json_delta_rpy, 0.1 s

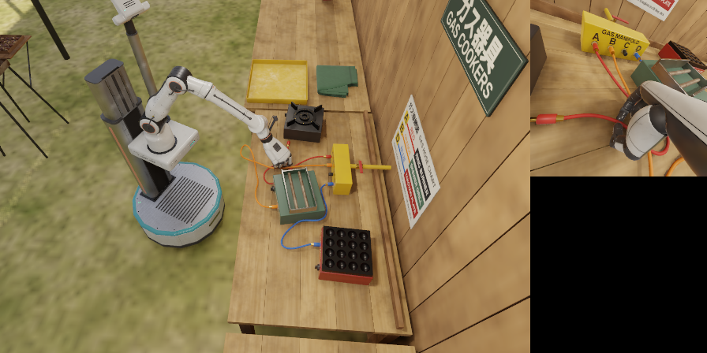R 728 189 822, -7 15 -99, 97 -23 -10, 0, tips 24 54 155, 26 78 157, 9 64 89, -14 61 79, -31 60 72. Base. Camera 1221 -848 2212, -30 52 -80, 88 47 -2

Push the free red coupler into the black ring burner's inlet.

{"arm": {"position": {"x": -2.3, "y": 3.3, "z": -1.9}, "rotation": {"roll": 0.1, "pitch": 0.2, "yaw": 0.1}}}
